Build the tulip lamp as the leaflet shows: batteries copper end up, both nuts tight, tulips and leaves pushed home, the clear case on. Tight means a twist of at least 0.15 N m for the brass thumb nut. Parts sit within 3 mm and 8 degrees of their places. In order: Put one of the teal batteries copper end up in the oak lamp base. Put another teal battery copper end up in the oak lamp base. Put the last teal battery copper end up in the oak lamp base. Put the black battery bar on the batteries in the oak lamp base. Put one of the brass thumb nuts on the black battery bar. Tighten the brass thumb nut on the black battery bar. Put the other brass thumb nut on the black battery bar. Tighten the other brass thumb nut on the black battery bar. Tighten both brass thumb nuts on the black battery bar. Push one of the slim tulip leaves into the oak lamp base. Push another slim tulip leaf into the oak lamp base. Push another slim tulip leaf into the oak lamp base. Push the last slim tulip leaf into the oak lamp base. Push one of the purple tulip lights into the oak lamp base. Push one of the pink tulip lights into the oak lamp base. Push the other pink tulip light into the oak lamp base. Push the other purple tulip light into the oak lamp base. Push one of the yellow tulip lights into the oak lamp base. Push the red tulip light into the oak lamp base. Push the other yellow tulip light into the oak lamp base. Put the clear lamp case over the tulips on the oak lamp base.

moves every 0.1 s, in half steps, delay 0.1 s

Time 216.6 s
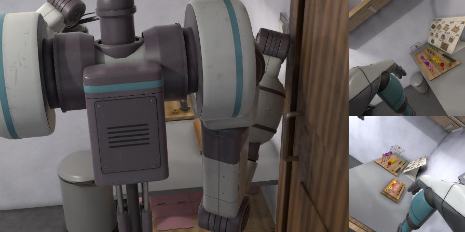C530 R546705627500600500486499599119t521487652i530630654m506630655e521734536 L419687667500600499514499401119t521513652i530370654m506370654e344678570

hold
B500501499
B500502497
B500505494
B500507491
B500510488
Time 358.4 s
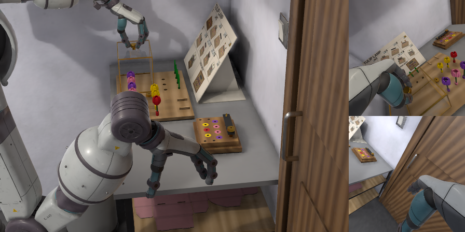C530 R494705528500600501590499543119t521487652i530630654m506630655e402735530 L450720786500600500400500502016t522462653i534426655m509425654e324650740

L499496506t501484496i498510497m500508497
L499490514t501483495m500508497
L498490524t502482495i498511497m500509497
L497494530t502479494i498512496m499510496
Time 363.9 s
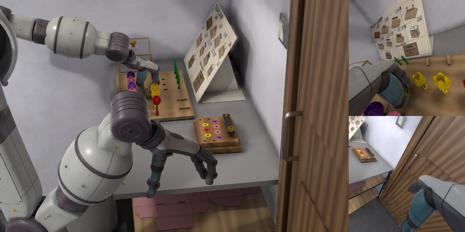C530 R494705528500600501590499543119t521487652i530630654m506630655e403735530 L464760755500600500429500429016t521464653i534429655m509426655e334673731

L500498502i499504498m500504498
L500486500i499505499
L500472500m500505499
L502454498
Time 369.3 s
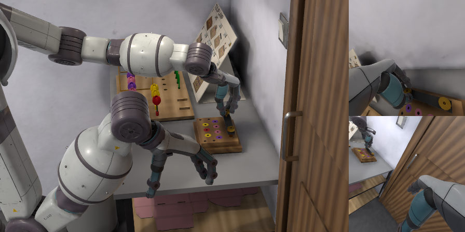C530 R494705528500600501590499543119t521487652i530630654m506630655e402735530 L535746692500600500429500429014t522462653i534428655m509426655e403686699

L500490500
L500488500
L500492500t500491498i499505498m499506497
L500496500
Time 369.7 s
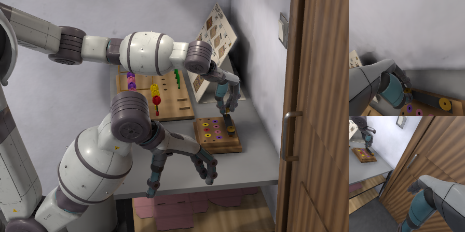C530 R494705528500600501590499543119t521487652i530630654m506630655e402735530 L535744692500600500429500429014t522462653i534428655m509426655e403685699

hold
hold
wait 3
L500502498
L500504498
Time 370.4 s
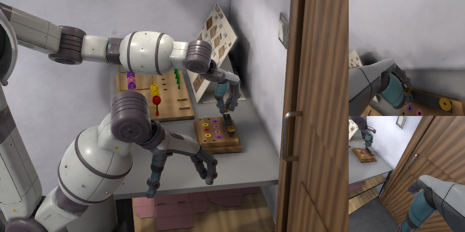C530 R494705528500600501590499543119t521487652i530630654m506630655e402735530 L535744692500600500429500429014t522462653i534429655m508427654e403685699

L500506498
L500506500
L500506500m500504498
L500506502
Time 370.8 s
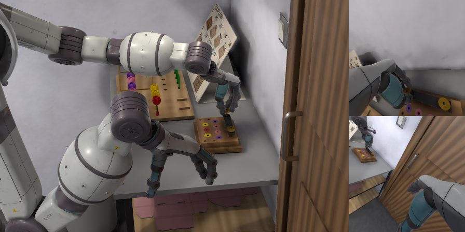C530 R494705528500600501590499543119t521487652i530630654m506630655e402735530 L535746692500600500429500429014t522462653i534429655m508427654e403686699

L500508500
L500508500
L500506500
L500500500
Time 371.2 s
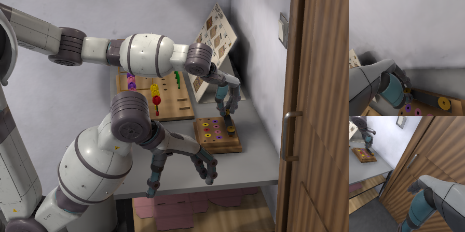C530 R494705528500600501590499543119t521487652i530630654m506630655e402735530 L535747692500600500429500429014t522462653i534429655m509427654e403686698

hold
hold
hold
hold
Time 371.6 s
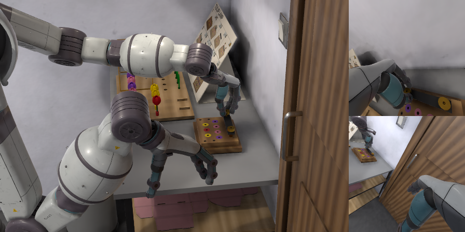C530 R494705528500600501590499543119t521487652i530630654m506630655e402735530 L535747692500600500429500429014t522462653i534429655m509426654e403686698

hold
L500498500
L500496500
hold
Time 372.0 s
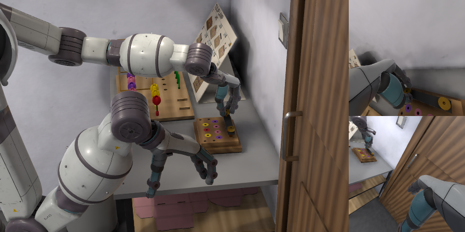C530 R494705528500600501590499543119t521487652i530630654m506630655e402735530 L535746692500600500429500430014t522462653i534429655m509426654e403686698

L500498502
hold
hold
L500500502
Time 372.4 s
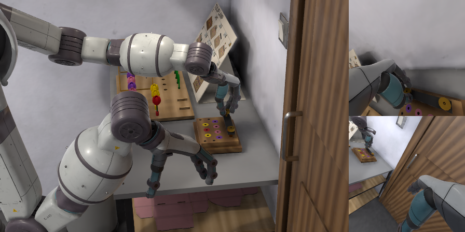C530 R494705528500600501590499543119t521487652i530630654m506630655e402735530 L535746692500600500429500429014t522462653i534429655m509426654e403686698

L500502502
hold
L500504500
L500506500
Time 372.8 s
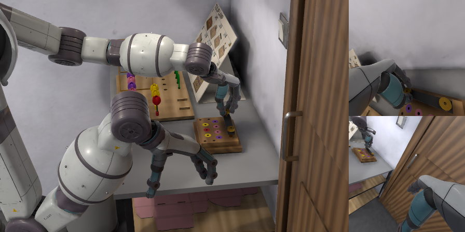C530 R494705528500600501590499543119t521487652i530630654m506630655e402735530 L535747693500600500429500429014t522462653i534429655m509426654e403686698

L500508500
L500506500t499491498m500504499
L500504500
L500504500
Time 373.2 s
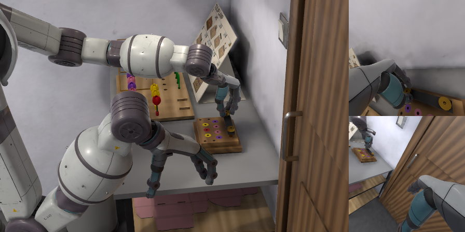C530 R494705528500600501590499543119t521487652i530630654m506630655e402735530 L535748693500600500429500429014t521462653i534429655m509426654e403686698

L500504500
L500498500
hold
hold
hold
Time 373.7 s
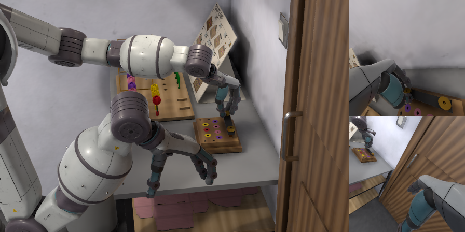C530 R494705528500600501590499543119t521487652i530630654m506630655e402735530 L535748693500600500429500429014t521462653i534429655m509426655e403686698

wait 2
L498500500500522500500t500489497i499505498m500505498
L496500500500546500500
L496500502500566498500t501489497
L496500502498576498500i499506498
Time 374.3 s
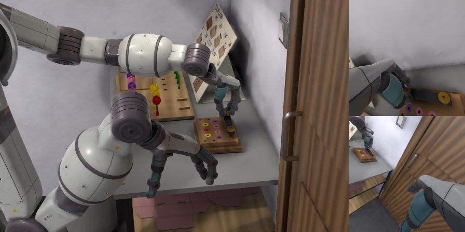C530 R494705528500600501590499543119t521487652i530630654m506630655e403735530 L535748692499600501416500446014t521461653i534428655m509426655e398685703

L496500502498580500500t500488497m500506497
L498500502498574500500i498507498m500507497e496452540
L500500504498568500500
L502500504498564500500
